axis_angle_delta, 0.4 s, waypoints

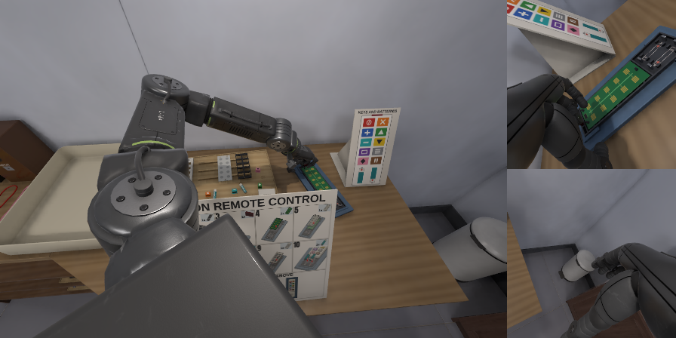R 505 -160 380, 0 0 -100, 100 0 0, 81, tips 13 -10 103, 18 89 104, 3 89 105, -11 90 102, -24 88 86. L 506 323 66, 0 1 -100, -95 31 0, 32, tips 13 -9 91, 13 -70 92, 5 -37 62, -9 -34 56, -18 -33 50. Base. Head 53 49. Camera 101 63 600, 39 52 -76, 80 -61 0

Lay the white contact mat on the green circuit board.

right position: 0.0 0.0 0.0
left position: -11.5 12.2 -1.1; rotation: -0.06 0.03 -1.00 6.7; gripper: 3.2; thumb: 0.0 0.0 0.0; index: 0.0 0.0 0.0; middle: 0.0 0.0 0.0; ring: 0.0 0.0 -0.1; little: 0.1 0.0 -0.1
base: 0.0 0.0 0.0
